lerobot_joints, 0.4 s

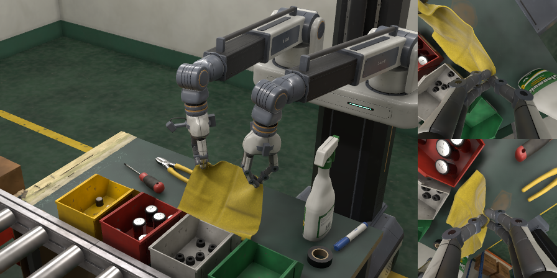R joints -3 95 204 6 -94 138, 672 -112 146, 0 11 -99, -70 -71 -8, 0, tips 0 -9 146, 12 4 147, -12 4 148. L joints -8 95 208 6 -94 -36, 672 59 154, 0 -10 -99, -71 70 -8, 0, tips 0 10 146, 12 -2 147, -12 -1 147. Torso joints 571. Camera 1744 676 990, -70 -50 -50, -58 82 0
{"right_j1.pos": -3.0, "right_j2.pos": 94.6, "right_j3.pos": 203.7, "right_j4.pos": 6.2, "right_j5.pos": -94.1, "right_j6.pos": 138.1, "right_grip.pos": 0, "right_thumb_x.pos": 0.0, "right_thumb_y.pos": -9.3, "right_thumb_z.pos": 146.3, "right_index_x.pos": 11.5, "right_index_y.pos": 3.8, "right_index_z.pos": 147.1, "right_middle_x.pos": -11.5, "right_middle_y.pos": 3.9, "right_middle_z.pos": 147.8, "left_j1.pos": -7.9, "left_j2.pos": 95.2, "left_j3.pos": 208.3, "left_j4.pos": 6.0, "left_j5.pos": -94.2, "left_j6.pos": -36.4, "left_grip.pos": 0, "left_thumb_x.pos": 0.0, "left_thumb_y.pos": 10.1, "left_thumb_z.pos": 146.1, "left_index_x.pos": 11.5, "left_index_y.pos": -1.5, "left_index_z.pos": 147.5, "left_middle_x.pos": -11.5, "left_middle_y.pos": -1.2, "left_middle_z.pos": 147.2, "t1.pos": 570.8}

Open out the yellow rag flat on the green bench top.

{"right_j1.pos": -3.3, "right_j2.pos": 89.3, "right_j3.pos": 142.9, "right_j4.pos": 6.1, "right_j5.pos": -88.9, "right_j6.pos": 137.9, "right_grip.pos": 0, "right_thumb_x.pos": 0.0, "right_thumb_y.pos": 2.9, "right_thumb_z.pos": 140.7, "right_index_x.pos": 11.5, "right_index_y.pos": -4.8, "right_index_z.pos": 143.0, "right_middle_x.pos": -11.5, "right_middle_y.pos": -6.5, "right_middle_z.pos": 143.2, "left_j1.pos": -8.7, "left_j2.pos": 90.0, "left_j3.pos": 146.9, "left_j4.pos": 5.9, "left_j5.pos": -89.1, "left_j6.pos": -36.1, "left_grip.pos": 0, "left_thumb_x.pos": 0.0, "left_thumb_y.pos": -0.4, "left_thumb_z.pos": 141.7, "left_index_x.pos": 11.5, "left_index_y.pos": 7.2, "left_index_z.pos": 143.6, "left_middle_x.pos": -11.5, "left_middle_y.pos": 6.5, "left_middle_z.pos": 143.6, "t1.pos": 570.8}
